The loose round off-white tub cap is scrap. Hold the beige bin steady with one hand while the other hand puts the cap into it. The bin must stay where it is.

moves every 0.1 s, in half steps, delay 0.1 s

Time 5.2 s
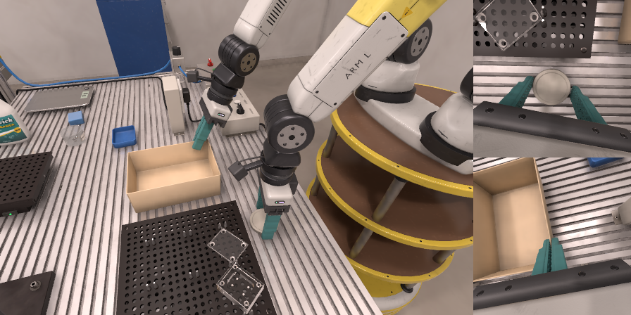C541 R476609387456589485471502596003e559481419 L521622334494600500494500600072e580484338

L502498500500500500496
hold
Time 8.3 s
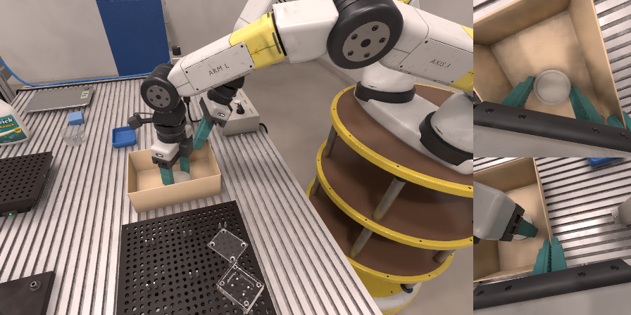C541 R476609387457589485472503596003e560481420 L466621365495600502533500594069e552521356

hold
L502498500
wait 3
L504498500500500500514
L504498500500500500511
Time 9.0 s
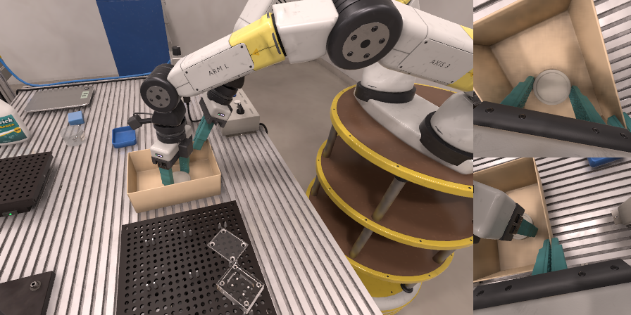C541 R476609387457589485472503596003e559481420 L466621365495600502533500594069e552522357

hold
hold
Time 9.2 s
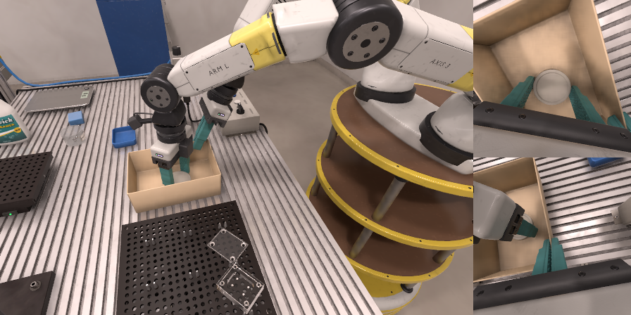C541 R476609387457589485472503596003e559481420 L466621365495600502533500594073e552521356

hold
hold
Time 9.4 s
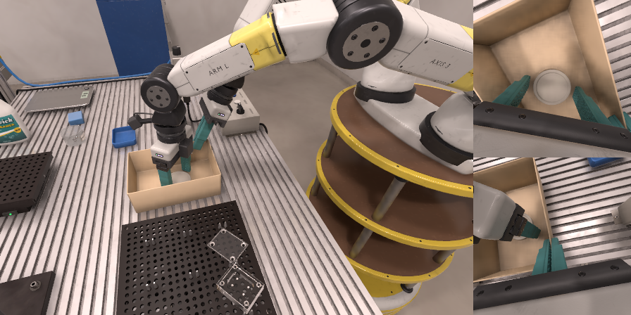C541 R476609387457589485472503596003e559481420 L466621365495600502533500594082e552521356

L504492498
L506476498
